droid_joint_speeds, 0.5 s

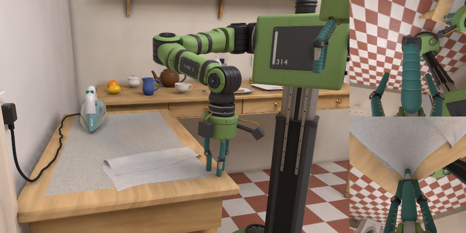R joints 83 32 -100 99 81 -79 118, 466 -113 13, 1 -3 -100, -76 -65 2, 27. L joints 110 31 -88 89 -73 102 -120, 483 121 275, 0 0 -100, 0 -100 0, 102. Torso joints 724. Camera 1079 130 328, -83 -50 -26, -52 85 1

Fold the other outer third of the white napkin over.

[0.00, 0.04, 0.00, 0.01, 0.00, 0.00, -0.03, 0.92, 0.00, 0.00, 0.00, 0.01, 0.00, 0.00, 0.00, 0.00, 0.000]
